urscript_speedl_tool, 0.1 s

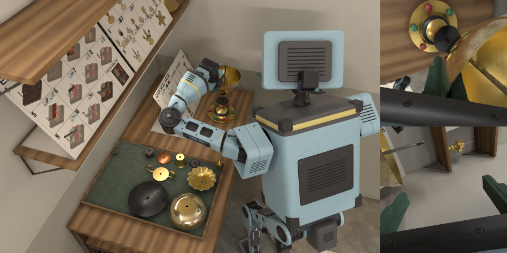R 355 933 1246, -87 -34 37, 31 -94 -13, 110. L 128 1052 1212, 25 92 31, 56 -40 72, 8. Base. Camera 1274, -1 74 67, 100 1 0

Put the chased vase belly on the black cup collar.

speedl(in_tool([0.000, 0.000, 0.000, 0.00, 0.00, 0.00]), a=5) # right
rq_move(1) # right
speedl(in_tool([-0.003, -0.035, 0.073, 0.00, 0.00, 0.00]), a=5) # left
rq_move(254) # left
set_base([0.000, 0.000, 0.00])
